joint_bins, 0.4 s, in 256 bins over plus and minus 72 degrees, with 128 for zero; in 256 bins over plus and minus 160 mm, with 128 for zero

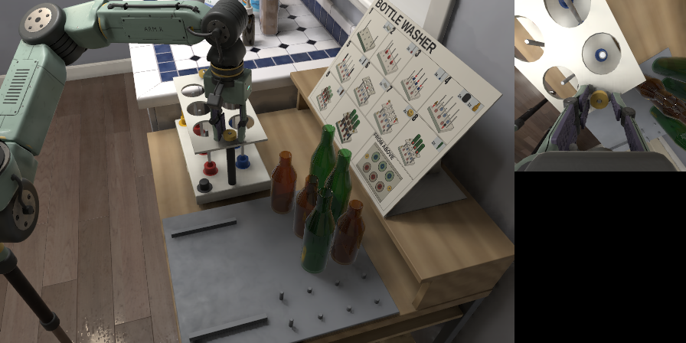R joints -73 113 77 102 -115 -98 -90, 669 140 998, 0 0 -100, 84 -55 0, 37. Torso joints 616. Base. Camera 526 -566 1582, 20 68 -70, 96 -27 1

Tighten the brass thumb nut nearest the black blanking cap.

128 128 128 128 128 128 46 79 129 128 128 128
